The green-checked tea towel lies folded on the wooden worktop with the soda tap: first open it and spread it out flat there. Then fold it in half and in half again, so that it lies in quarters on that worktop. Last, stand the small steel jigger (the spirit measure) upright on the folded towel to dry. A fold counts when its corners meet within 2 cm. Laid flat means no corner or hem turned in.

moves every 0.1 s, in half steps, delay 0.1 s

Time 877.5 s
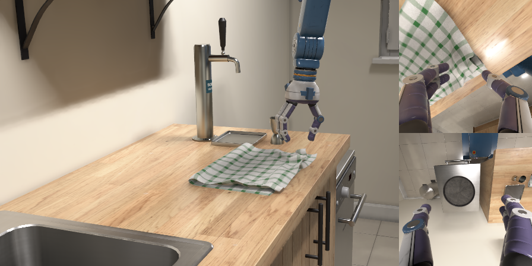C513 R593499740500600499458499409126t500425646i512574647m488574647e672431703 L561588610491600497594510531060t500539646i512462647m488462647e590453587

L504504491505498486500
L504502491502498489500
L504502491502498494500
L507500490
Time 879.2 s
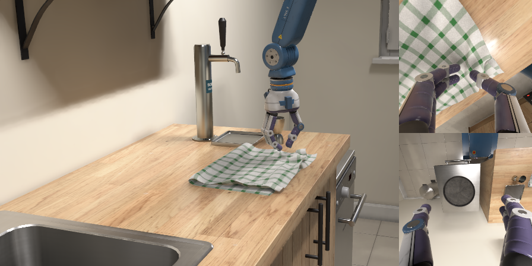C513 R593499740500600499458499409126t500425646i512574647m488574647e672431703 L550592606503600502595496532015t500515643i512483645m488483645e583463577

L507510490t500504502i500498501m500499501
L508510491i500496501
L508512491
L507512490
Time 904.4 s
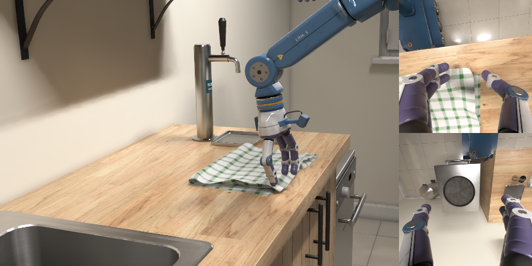C513 R593499740500600499458499409126t500425646i512574647m488574647e672431703 L539593548514599494443503418058t500538645i512463646m488463647e599490527

L478488504506508509500t500492499i500506499m500506499
L469488506505510511500t500499500i500501500m500501500
L467488506505510513500t500501500
L466488508507510512500
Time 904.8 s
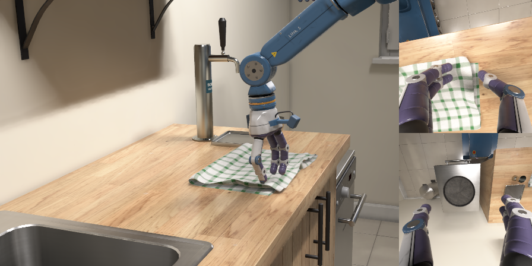C513 R593499740500600499458499409126t500425646i512574647m488574647e672431703 L532593550509600496438503422045t500531645i512469646m488469646e595486533

L472488505505510511500
L479490503504508508500m500499500
L496492499504504505500
hold
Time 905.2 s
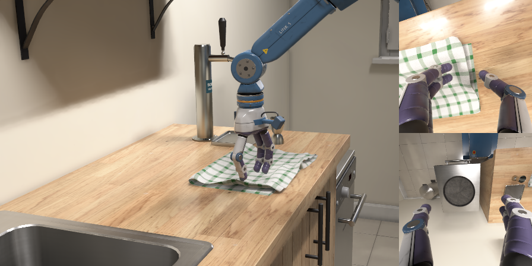C513 R593499740500600499458499409126t500425646i512574647m488574647e672431703 L523592552501600500432501427049t500534645i512468646m488468647e590483539

L514492493
hold
hold
hold
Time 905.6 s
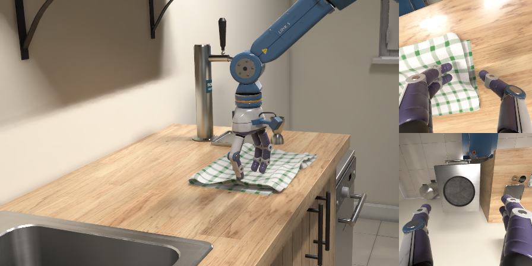C513 R593499740500600499458499409126t500425646i512574647m488574647e672431703 L522592553500600501432501427049t500534645i512468646m488467647e590483539

L513492495
hold
hold
hold
L517496490507494493500t500490500i500505500m500505500
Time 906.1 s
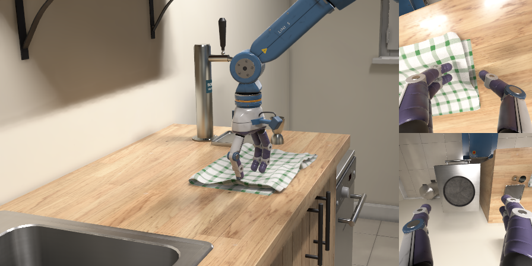C513 R593499740500600499458499409126t500425646i512574647m488574647e672431703 L522592553500600501432501427049t500534645i512468646m488467647e590483539

L518500488516488487500
L516504487522482481500t500495500i500505500m500505500
L517506485526480479500t500497500i500505500m500505500
L518508488528480480500i500505500m500505500
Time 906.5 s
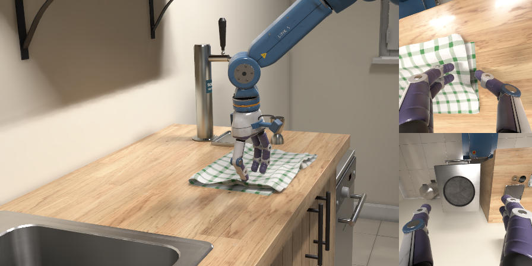C513 R593499740500600499458499409126t500425646i512574647m488574647e672431703 L523593552508599511438514423037t500526645i512472646m488471647e588486540

L517506490527482482500t500499500i500501500m500501500
L515506496519486486500t500494499i500503499m500504499
L514504500510492492500t500500501i500500501m500501500
L514502500505496496500t500496499i500503499m500504499
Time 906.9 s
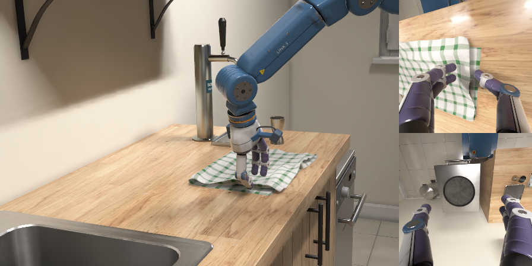C513 R593499740500600499458499409126t500425646i512574647m488574647e672431703 L525596552518594531450535421032t500524645i512475646m488475646e583493544

L514500497t500502500i500501500m500501500
L514498497498498499500i500501500
L512496496
hold
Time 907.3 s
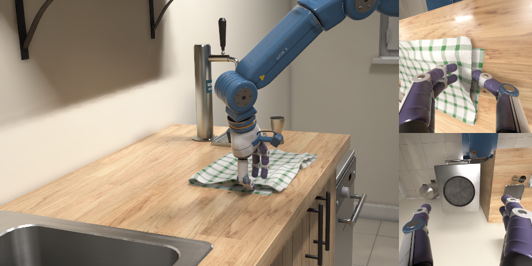C513 R593499740500600499458499409126t500425646i512574647m488574647e672431703 L525598553519592533452538421029t500523645i512477646m488477646e582495545

hold
L511492498t500496500i500505500m500504500
L514490500
L514492500i500505500
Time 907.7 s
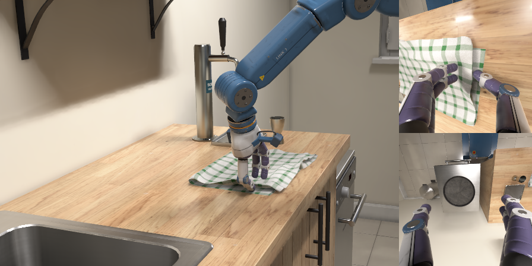C513 R593499740500600499458499409126t500425646i512574647m488574647e672431703 L525598553519592533452538421026t500522645i512479647m488479646e582495546

L513494499t500496500i500505500m500504500
L514496500t500496500i500505500m500504500
L514496500i500505500
L513494499t500496500i500505500m500504500
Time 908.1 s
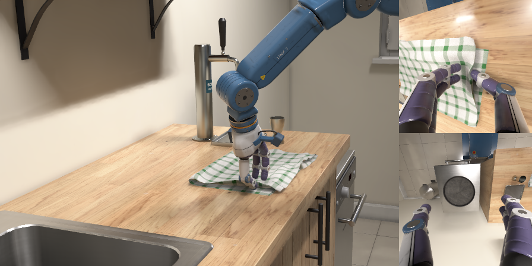C513 R593499740500600499458499409126t500425646i512574647m488574647e672431703 L526598554519592533452538421016t500517645i512485647m488483646e582494545

L511494498t500496500i500505500m500504500
L511496498t500496500i500505500
Lt500496500i500505500m500504500
L510496492t500496501i500505500m500504501
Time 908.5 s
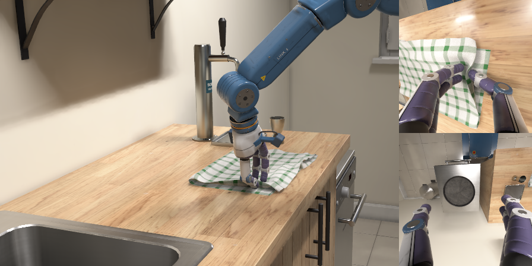C513 R593499740500600499458499409126t500425646i512574647m488574647e672431703 L526599555519592533452538421007t500513645i512490647m488487646e582494545

L508494491t500496501i500505500m500504501
L508494491t500496500i500505500m500505500
Lt500494500i500505500m500506500
Lt500494500i500505500m500506500
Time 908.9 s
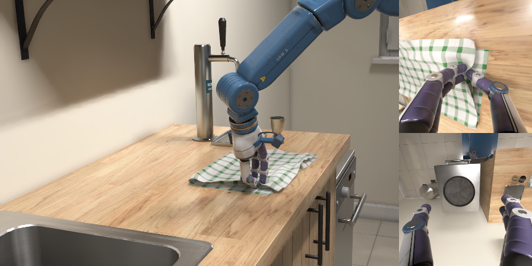C513 R593499740500600499458499409126t500425646i512574647m488574647e672431703 L526599554519592533452538421000t500509646i512495647m488492647e582494545

Lt500494499m500506499
Lt500496498i500504498m500503498
Lt500487494i500512495m500510496
Lt500478488i500518491m500516492
Lt500473484i500523488m500521489
Li500522488
hold
Lm500519490
hold
L509488494
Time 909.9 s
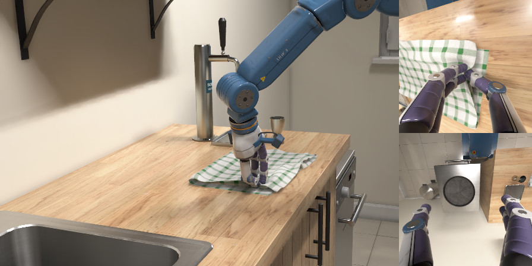C513 R593499740500600499458499409126t500425646i512574647m488574647e672431703 L526599554519592533452538421000t500507646i512496648m488495647e582494545

L507484493
L505482489
L502484487
L500486486
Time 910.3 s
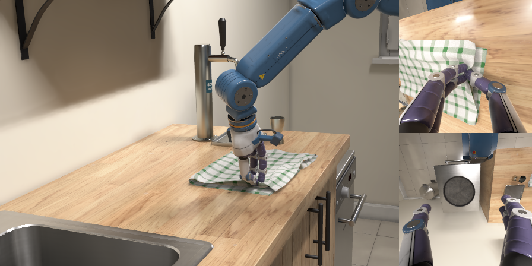C513 R593499740500600499458499409126t500425646i512574647m488574647e672431703 L525597553519592533452538421000t500507646i512496648m488495647e582494545

L498488484
L499490487
L502492489
L506492492
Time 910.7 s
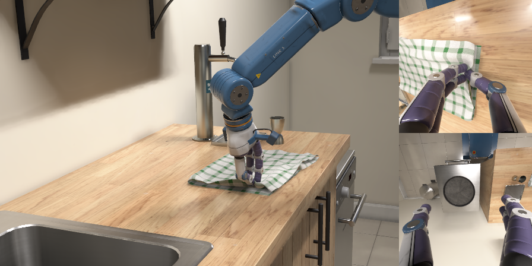C513 R593499740500600499458499409126t500425646i512574647m488574647e672431703 L523596551519592533452538421000t500507646i512496648m488495647e581496547

hold
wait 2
Lt500479488i500517491m500515492
Lt500497496i500499497m500498498
L511494495t500519500i500485499m500479500
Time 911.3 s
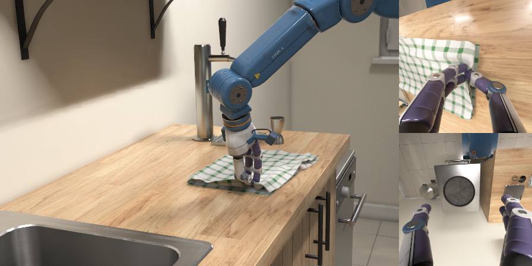C513 R593499740500600499458499409126t500425646i512574647m488574647e672431703 L522596551519592533452538421000t500507646i512496648m488495647e581497548

Lt500522500i500478499m500473500
Lt500525500i500478500m500474500
Lt500515500i500481500m500486500
hold
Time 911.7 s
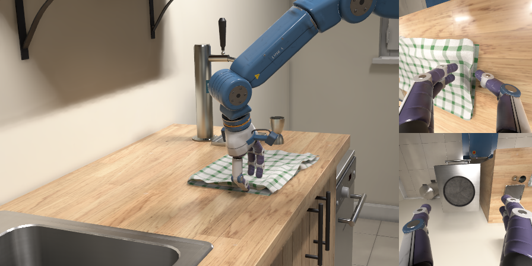C513 R593499740500600499458499409126t500425646i512574647m488574647e672431703 L522596551519592533452538421040t500529645i512475646m488470647e580497548

Lt500503500i500494500
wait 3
L512494496
hold
L512494493
L510492492
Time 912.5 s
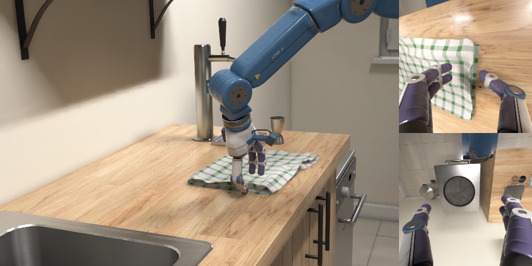C513 R593499740500600499458499409126t500425646i512574647m488574647e672431703 L522597551519592533452538421050t500534645i512467646m488467647e580497548

L510490492
L510484492
L510478492496498502500
L511466495489498505500
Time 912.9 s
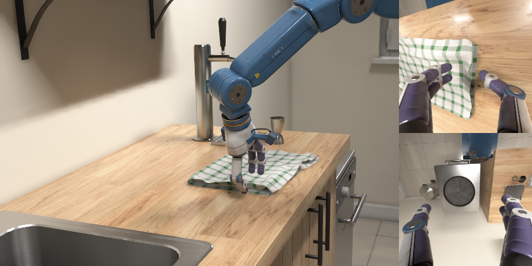C513 R593499740500600499458499409126t500425646i512574647m488574647e672431703 L522595550519593533452538421050t500534645i512467646m488467647e581497547

L513454502482498509500
L516446506474498514500
L519450508473498515500
L517460507478500512500
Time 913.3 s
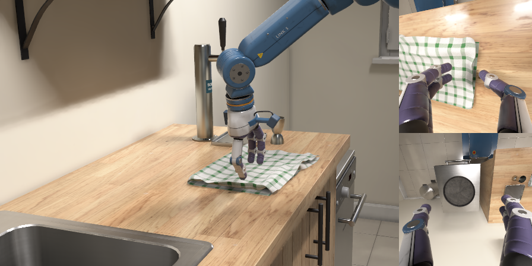C513 R593499740500600499458499409126t500425646i512574647m488574647e672431703 L522588552511597520450523417050t500534645i512467646m488467647e587487541

L516478498
L513490495496498499500
hold
hold
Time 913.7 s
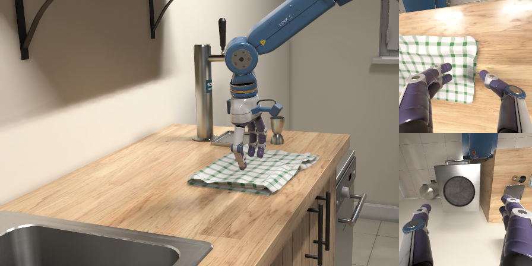C513 R593499740500600499458499409126t500425646i512574647m488574647e672431703 L522585553507599512449514415050t500534645i512467646m488467647e591483538

hold
L528492512498484499500t500507500i500493500m500493500
L544492532496466499500
L557492551492450497500
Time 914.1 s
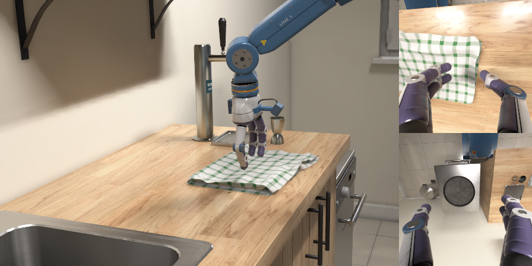C513 R593499740500600499458499409126t500425646i512574647m488574647e672431703 L524585556506599512455514412056t500537645i512465647m488464647e592483537

L565490561492440497500
L569490566493434496500
L571492567493434496500
L569492566492434494500
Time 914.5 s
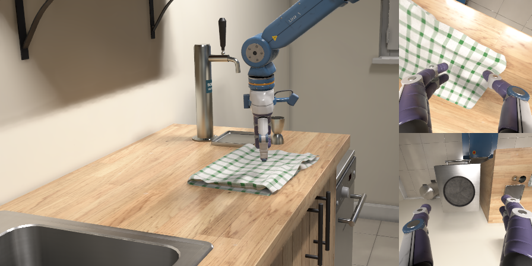C513 R593499740500600499458499409126t500425646i512574647m488574647e672431703 L534584570503600509496509400063t500541645i512461646m488460647e597481532

L566494566492434497500
L565496565494434498500
L563500564494434498500
L558506561494434501500
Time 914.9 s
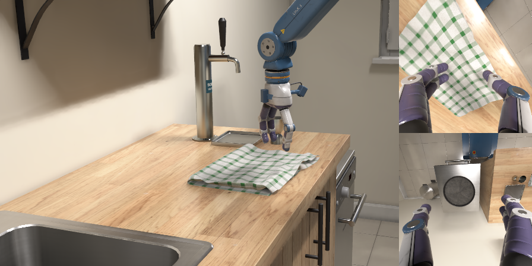C513 R593499740500600499458499409126t500425646i512574647m488574647e672431703 L544584586500600503541503409063t500541645i512461646m488460647e595473539

L553510560495434504500
L550512558497434505500
L549514560497434508500
L546516560497436508500
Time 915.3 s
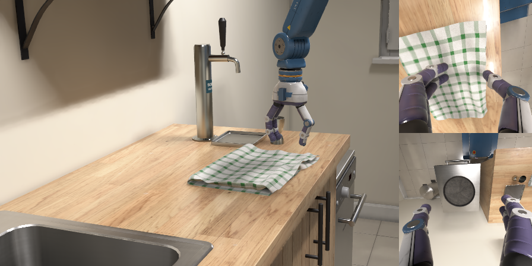C513 R593499740500600499458499409126t500425646i512574647m488574647e672431703 L553586600497600498578502438064t500541645i512461646m488460647e589461561

L546514557496438507500
L539514550498444506500
L532512538498456506500
L519508518499474504500
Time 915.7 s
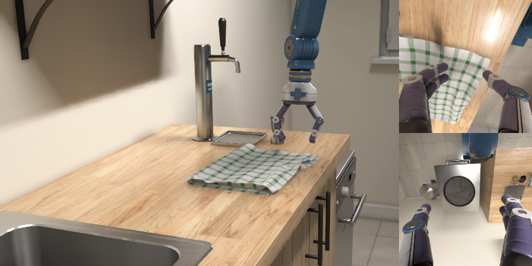C513 R593499740500600499458499409126t500425646i512574647m488574647e672431703 L561589613494600493597504475064t500541645i512461646m488460647e589454593

hold
hold
hold
L504500491502500501500
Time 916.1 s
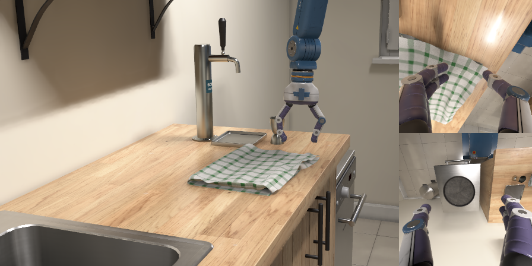C513 R593499740500600499458499409126t500425646i512574647m488574647e672431703 L562590615494599492598505482064t500541645i512461646m488460647e591454602

hold
L508504491497498501500
L514510493488498499500
L519516496481496499500
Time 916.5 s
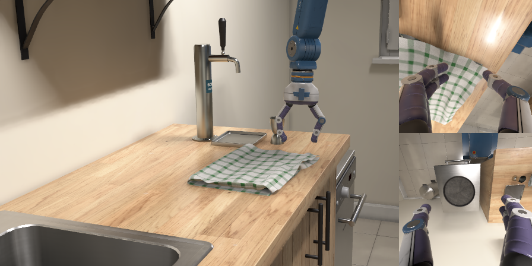C513 R593499740500600499458499409126t500425646i512574647m488574647e672431703 L562590615494599491598504483064t500541645i512461646m488460647e591454603

L525518502474496499500
L528520505471494500500
L530522506471494497500
L528520505473494497500
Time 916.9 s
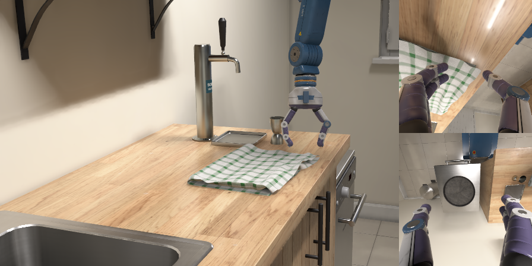C513 R593499740500600499458499409126t500425646i512574647m488574647e672431703 L567594616495596471599501486064t500541645i512461646m488460647e597458623

L525516502478496497500
L517510500487498498500
L510504499494498498500
hold
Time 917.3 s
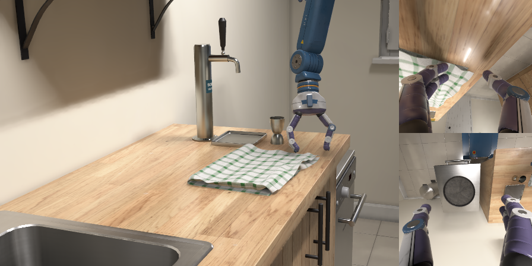C513 R593499740500600499458499409126t500425646i512574647m488574647e672431703 L571597616498591458599497488064t500541645i512461646m488460647e602466637

hold
hold
L506492494508506496500t500488500i500511500m500512500
L507486486514512490500t500494500i500504500m500504500
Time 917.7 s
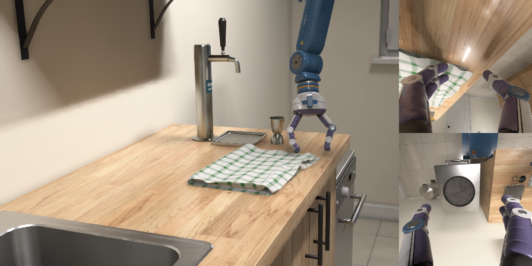C513 R593499740500600499458499409126t500425646i512574647m488574647e672431703 L571597616499591458599496489063t500541645i512461646m488460647e601466637

L510482475519516486500i500504500m500504500
L510482468523520484500t500495500i500505500m500505500
L514488458524524482500i500505500
L515496450523526484500i500505500m500505500
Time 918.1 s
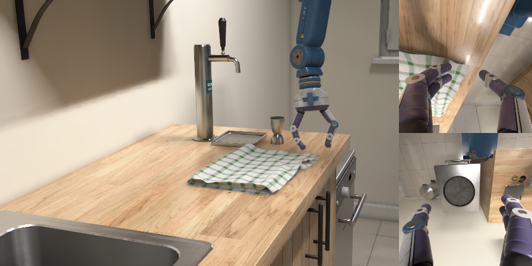C513 R593499740500600499458499409126t500425646i512574647m488574647e672431703 L573594612504596472596488475048t500532646i512468647m488468647e596459623

L517500446522526486500t500494499i500505499m500505499
L517502446521524487500t500486496i500511497m500511497
L516504451518522491500t500501500i500501500m500501500
L515504457514516493500t500504501
